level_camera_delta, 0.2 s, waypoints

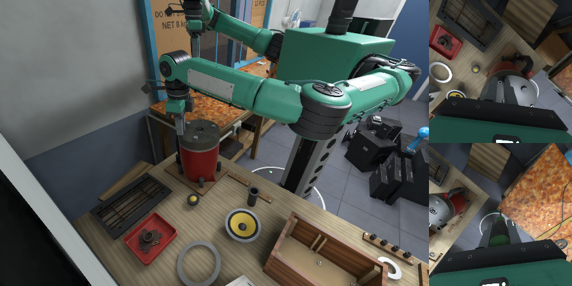R -78 201 876, 0 100 0, -22 0 97, 29. L -100 366 547, 0 100 0, 14 0 99, 15. Base. Camera 602, 2 61 79, 100 -4 0

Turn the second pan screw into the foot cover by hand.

R500500500500499500471 L505486500500499500500 B500500499
